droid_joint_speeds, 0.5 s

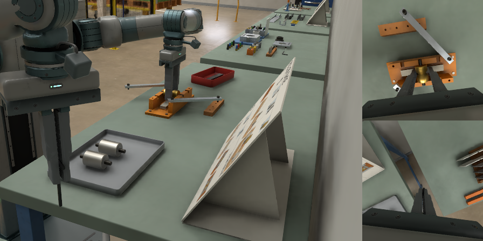R joints 111 44 -95 66 -80 105 -134, 693 -419 156, 0 0 -100, -39 -92 0, 4. L joints 100 61 -85 134 -77 96 -96, 432 289 39, 0 0 -100, 19 -98 0, 42. Torso joints 544. Base. Camera 1110 -740 467, -48 78 -39, 84 54 5

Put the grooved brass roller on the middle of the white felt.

[0.00, 0.00, 0.00, 0.00, 0.00, 0.00, 0.00, 1.00, 0.05, -0.01, 0.04, -0.03, 0.07, 0.05, 0.00, 0.67, 0.000, 0.000, 0.000, 0.000]
